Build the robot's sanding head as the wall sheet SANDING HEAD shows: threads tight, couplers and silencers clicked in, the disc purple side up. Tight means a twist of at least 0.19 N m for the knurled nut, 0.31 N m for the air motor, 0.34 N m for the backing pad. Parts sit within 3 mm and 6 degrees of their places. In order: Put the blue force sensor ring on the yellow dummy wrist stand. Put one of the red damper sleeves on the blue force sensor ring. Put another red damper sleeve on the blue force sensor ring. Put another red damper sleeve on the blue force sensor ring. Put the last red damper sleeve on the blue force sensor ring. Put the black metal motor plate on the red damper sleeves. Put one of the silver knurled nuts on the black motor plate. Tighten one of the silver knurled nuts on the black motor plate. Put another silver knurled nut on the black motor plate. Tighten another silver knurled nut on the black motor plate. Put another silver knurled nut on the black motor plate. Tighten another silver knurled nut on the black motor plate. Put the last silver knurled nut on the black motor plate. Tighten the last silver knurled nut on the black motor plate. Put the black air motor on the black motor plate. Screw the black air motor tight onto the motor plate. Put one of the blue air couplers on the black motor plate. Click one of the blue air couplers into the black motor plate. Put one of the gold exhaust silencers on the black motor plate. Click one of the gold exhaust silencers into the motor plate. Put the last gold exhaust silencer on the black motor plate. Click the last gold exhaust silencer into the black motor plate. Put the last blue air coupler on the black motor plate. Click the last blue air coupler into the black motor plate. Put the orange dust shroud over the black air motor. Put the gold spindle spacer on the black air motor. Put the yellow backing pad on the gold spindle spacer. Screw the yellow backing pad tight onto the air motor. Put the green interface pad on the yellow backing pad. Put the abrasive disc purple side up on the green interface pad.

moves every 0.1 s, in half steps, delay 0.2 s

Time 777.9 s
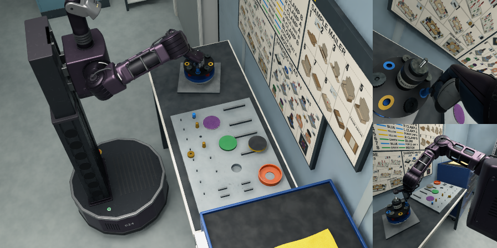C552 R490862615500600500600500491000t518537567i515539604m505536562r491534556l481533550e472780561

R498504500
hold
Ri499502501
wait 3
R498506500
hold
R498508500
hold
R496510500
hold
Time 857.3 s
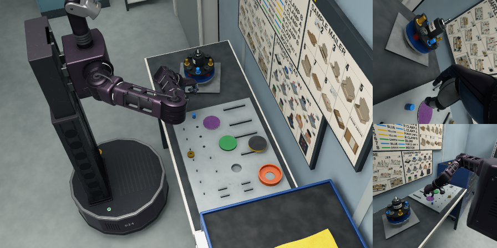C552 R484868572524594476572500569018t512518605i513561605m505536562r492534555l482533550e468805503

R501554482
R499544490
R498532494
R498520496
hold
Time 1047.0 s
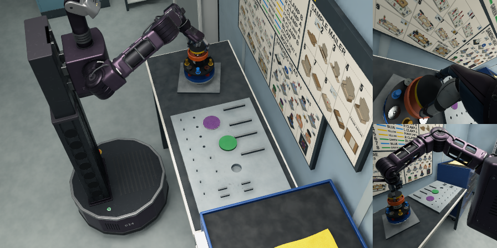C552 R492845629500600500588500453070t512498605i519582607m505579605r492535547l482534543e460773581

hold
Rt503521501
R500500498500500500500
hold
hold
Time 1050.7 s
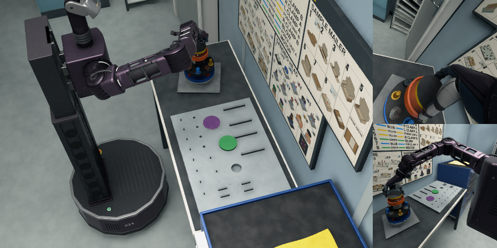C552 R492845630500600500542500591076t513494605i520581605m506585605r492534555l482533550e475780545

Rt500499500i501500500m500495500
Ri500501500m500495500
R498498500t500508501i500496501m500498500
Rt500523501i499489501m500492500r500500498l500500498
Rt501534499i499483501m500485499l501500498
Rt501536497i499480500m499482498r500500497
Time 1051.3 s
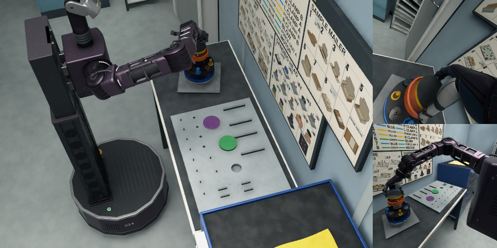C552 R492845630500600500542500591073t513495605i520581605m506581605r492534555l482533550e475780545

R498500502500502500500l501500498
R500500502500516500500m500482498r500500498
R500498502500530500500i498480500r500500498l500500498
R500498502500536500500r500500498l500500498
R500498502500536500500
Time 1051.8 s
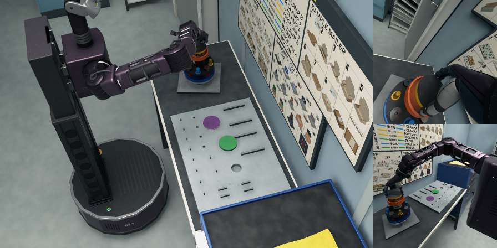C552 R492845630500600500548500588068t513499605i521579605m506580605r492534552l483533547e474779546

R500498500500524500500i498481500r500500498l500500498
hold
hold
Rr500501499l500501499
hold
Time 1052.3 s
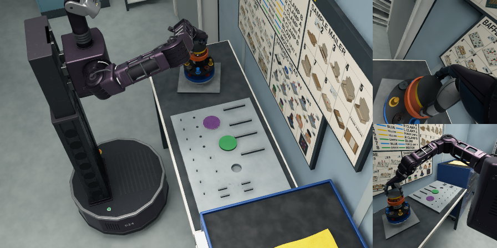C552 R492845630500600501565500576068t513499605i521579605m506580605r492534549l482533544e473777548

R500498500498508500500
R500498500498522500500
R498498500498534500500r499501499l500501499
R500498500500538500500
R500498500500530500500
R500498500500516500500
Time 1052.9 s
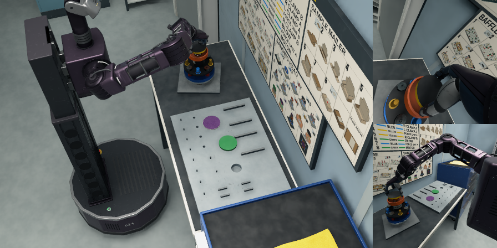C552 R492845630500600500574500567068t513499605i521579605m506580605r492535548l482534543e473776550

hold
hold
R500498500498514500500
R500500500498530500500
R500500500498538500500
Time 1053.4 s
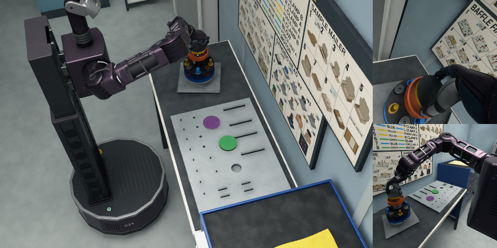C552 R492845630500600501583500556068t513499605i521579605m506580605r491535547l482535543e472775553

R500498500500536500500
R500498500500524500500
hold
hold
R500498500498514500500e493492513
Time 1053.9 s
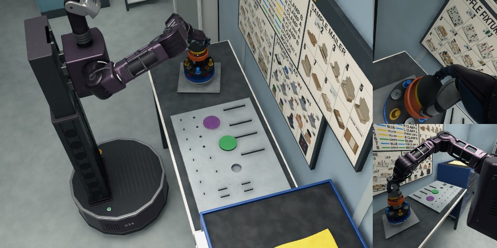C552 R492845630500600501595500532068t513498605i521579605m506580605r491535547l482535543e470775559

R500498500498530500500t503535497i497481500r500501500e488492525
R500498500500536500500e487496531
R500498500500536500500
R500498500500524500500
hold
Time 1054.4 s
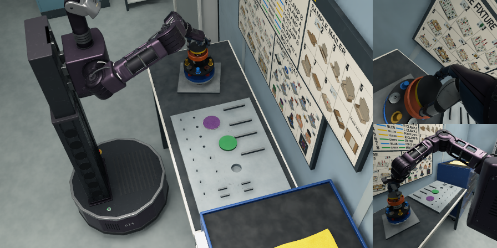C552 R492845630500600500599500513068t514498605i520579605m506579605r491536547l482535543e468774564

hold
R498498498500514502500
R498498498500530502500t500536497
R498498500500538500500e496512526
R498498500498536500500e500518524
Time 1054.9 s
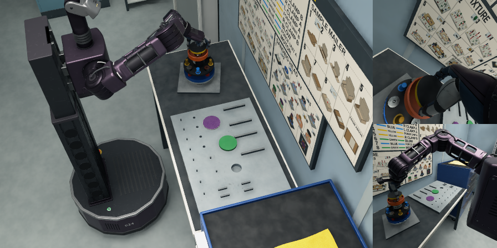C552 R492845629500600501600500499068t515498605i520579605m505579605r491536547l482535543e467774567

R498498498498522500500
R498498498500508500500
hold
hold
R500498498500516502500e489492515
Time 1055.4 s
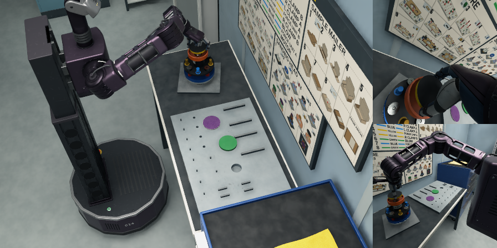C552 R492845630500600500598500480068t513498605i520579605m505579605r491536547l482535543e467776571

R500498498500530502500e475484532
R498498498500538500500e469482540
R498500498500536500500e471484538
R500498498500524500500e480490526
hold
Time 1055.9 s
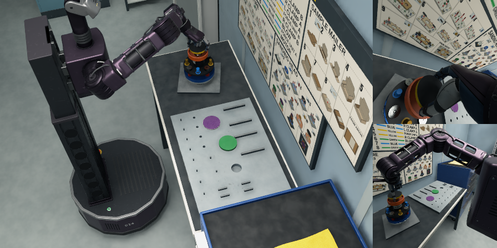C552 R492845630500600500592500460068t513498605i520579605m506579605r491536547l482535543e462773578

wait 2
Rt500527499i499486500m500487499
Rt500509501i500495501m500496500
Rt500499500i500501500m500501500
Rt500498500i500504500m500503500
Rt500497500i499505500m500505500
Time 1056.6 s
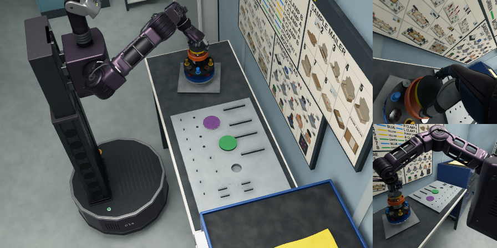C552 R492845629500600500589500454071t513496604i520579606m506580605r491536547l482535543e461773579

Rt500495499i499507500m500509500r500500501l500499503
Rt500495499i500506499r500498505
Rt500497499r500499504l500499505
R496500500l500499502
Rr500499503l500500501
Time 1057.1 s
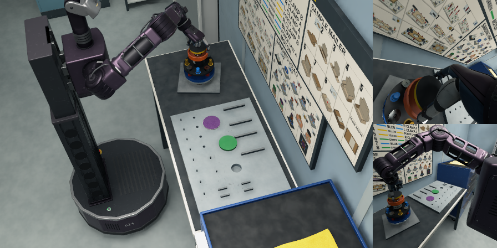C552 R492845629500600500589500454081t513489603i520588605m506589605r492534551l482534546e461773579

Rl501500501
Rr500499503
Rl500500501
Rl500500501
Rl500500501
Rl500500501
Rl500500501
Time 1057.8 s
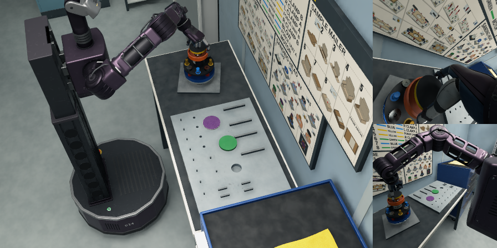C552 R492845629500600500589500454081t513489603i520589604m506590605r492533555l482533550e461773579

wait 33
R498500500500498500500
R498500502500482500500e513504483
R498500502500462500500e527512464
R500500500500438500500e541518439
R500500500500420500500e542518423
R498498500500410500500e537510421
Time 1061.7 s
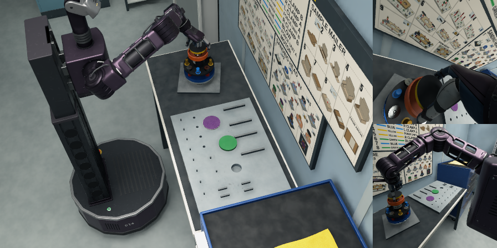C552 R492845629500600500597500477081t513489603i520589604m506590605r492533555l482533550e466775572

R496498500500408500500
R496498502500408500500
R498500502502410500500
R498500502502408502500
R498498500500412500500
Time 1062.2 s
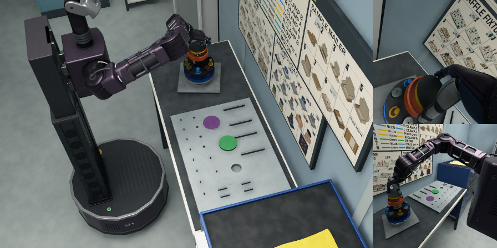C552 R492845630500600499584500554081t513489603i520589604m506590605r492533555l482533550e473778553

R498498502502426500500
R500500502502446500500
R500500502500470500500
hold
hold
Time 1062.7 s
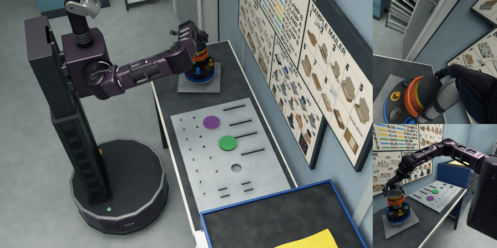C552 R492845630500600500542500591081t513489603i520589604m506590605r492533555l482533550e475783544

hold
Rt500510502i500495501m500495500
hold
Rt500509501i500494500m500495500
Rt499500500i500495500m500495500
Rt500499500i500495500m500495500
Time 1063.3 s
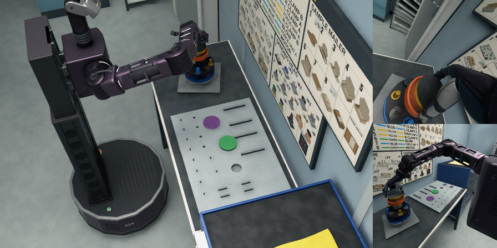C552 R492845630500600500542500591076t513496604i520584605m506585605r492533555l482533550e475783544

Ri500501500m500495500
Ri500501500m500495500
Rt500514502i499493501
Rt500528501i499485501m500489499r500500498l501500498
Rt501538498i499481501m500483499
Rt501536497m500483498r500500497
R498498502500502500500i499481500l500500498
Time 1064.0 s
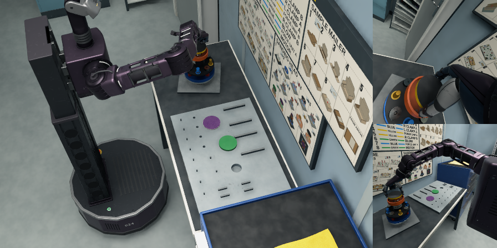C552 R492845630500600500542500591070t513498605i520580605m505580605r492533554l482533548e475783544

R498498502500514500500m500482498r500500498
R498498502500528500500t500534497r500500498l500500498e493478513
R498498502500536500500
R498498502500536500500r500500498l500501498
R500498500500524500500
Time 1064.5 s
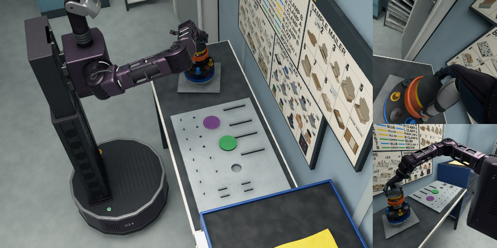C552 R492845630500600500553500585069t512499605i521579605m506580605r492533551l482533546e474780546

Rt503535497r500501498l500501498
hold
hold
R498498500500516500500
R498498500500530500500t503535497i497482500m499483498r500501499
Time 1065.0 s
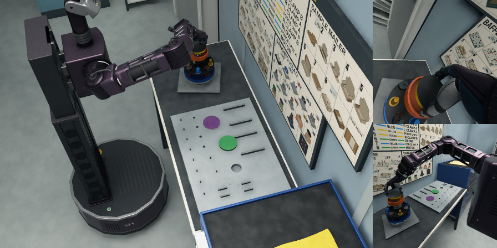C552 R492845630500600500564500577068t512499605i521579605m506580605r492534548l482535543e474779548

R498498502498538500500
R498498502498536500500
R500498500500524500500
hold
hold
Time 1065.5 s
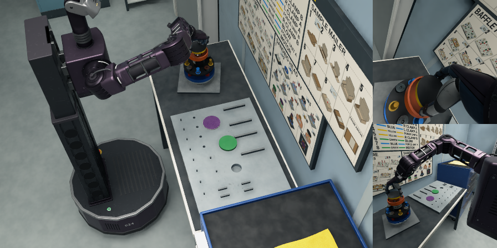C552 R492845630500600500581500558068t513499605i520580605m505580605r492535547l482535543e473777552

hold
R498498500498514500500
R498498500498530500500
R498498500500538500500
R500498500500536500500
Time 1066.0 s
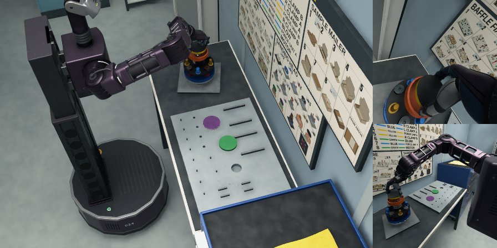C552 R492845630500600500586500551068t514499605i520580605m505580605r492535547l482535543e472777554

R500498500500524500500t500534497r499501499
hold
hold
hold
R498498500498514500500
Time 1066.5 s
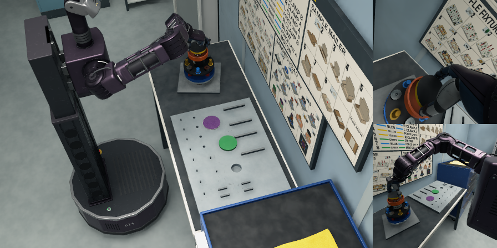C552 R492845630500600500595500532069t513498605i520579605m505580605r491536547l482535543e471776558

R498498500498528500500e488492527
R498498500500536500500
R498498498500536500500
R500498498500524500500
hold
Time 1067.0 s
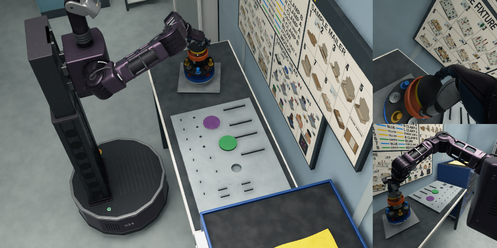C552 R492845630500600500599500514069t513499605i520579605m505580605r491536547l482535543e469776563

hold
R498498498500516500500e491490517
R498498498500530500500
R498498500500538500500
R498498498500536500500t500535497i499482500e496514524
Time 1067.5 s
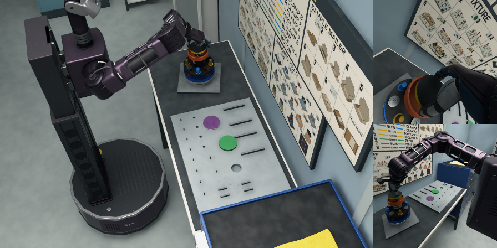C552 R492845629500600500600500499069t513498605i520579605m506580605r491536547l482535543e468774567

R498498498500522500500
hold
hold
R500498498500512502500e491494513
R500498498500526502500e482488527
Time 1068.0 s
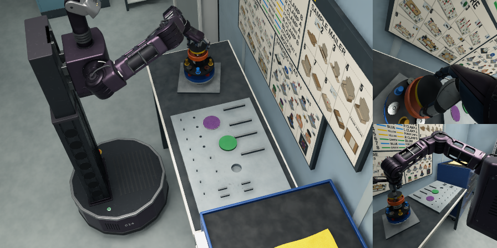C552 R492845629500600500598500480068t513498605i521579605m506580605r491536547l482535543e467776570

R500498498500532500500e475486532
R500498498500530500500e477486530
R500496498500518500500e484490519
hold
hold
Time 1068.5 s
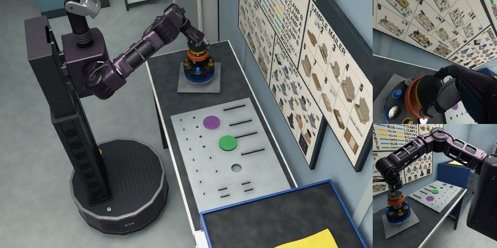C552 R492845629500600500591500460068t512498605i521579605m506580605r491536547l482535543e462774577

hold
R498498498500512500500t503535498i497483500e491496511
R498498498500524500500e480492524
R500498498500528500500e475492530
R500498498500528500500e476494528
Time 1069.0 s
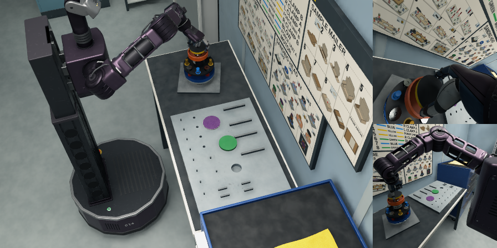C552 R492845629500600500589500454069t512498605i520579605m506580605r491536547l482535543e460773580

R498498498500518500500e484496519
hold
hold
hold
Rt501518501i499491501m500492500
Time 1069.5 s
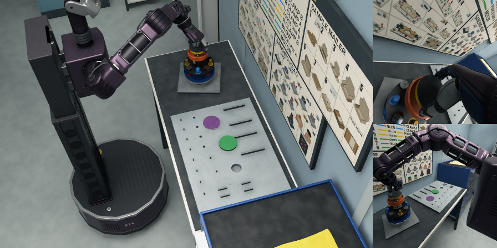C552 R492845629500600500580500441069t513498605i520579605m505579605r491536547l482535543e457772584

Rt499500500i500499500m500499500
Rt500498500i500502500m500502500
Rt500497500i500504500m500504500
Rt500495499i500509499m500510500r500500501l500500501
Rt500495499r500499505l501498502
Rm500505500r500499504l500499504
Rl500499503
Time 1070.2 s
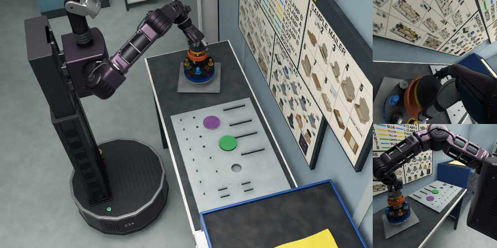C552 R492845629500600500580500441081t513492604i520587605m505587605r491535548l482535543e457772584

Rr501498503
Rl500500501
R498500500500490500500r500499503l501500501
R498500500500470500500r500501503l501500503e518500473
R498500500500446500500r500501502e541508445
